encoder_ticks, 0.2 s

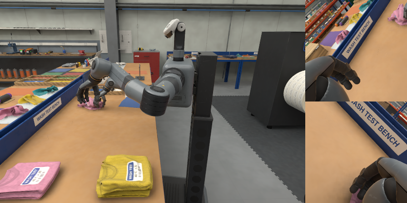R joints 28 24 -11 85 36 -71 -11, 671 -232 32, 1 0 -100, 89 46 0, 25, tips 17 26 124, 25 68 125, 6 67 125, -13 40 67. L joints 9 90 4 137 80 -67 33, 488 258 263, 0 0 -100, -94 34 0, 62, tips 17 -7 123, 27 -86 125, 6 -87 125, -16 -86 121. Torso joints 650. Base. Camera 29 1125 606, 14 -93 -35, -99 -15 1
2372,2319,1924,3013,2457,1242,1926,25,17,26,124,25,68,125,6,67,125,-13,40,67,2149,3070,2097,3609,2955,1286,2429,62,17,-7,123,27,-86,125,6,-87,125,-16,-86,121,650,0,0,2048

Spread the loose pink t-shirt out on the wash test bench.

2374,2317,1922,3002,2457,1250,1922,25,17,26,124,25,68,125,6,68,125,-13,40,67,2150,3070,2097,3609,2955,1286,2429,63,17,-7,123,27,-85,125,6,-86,125,-16,-86,121,650,0,0,2048
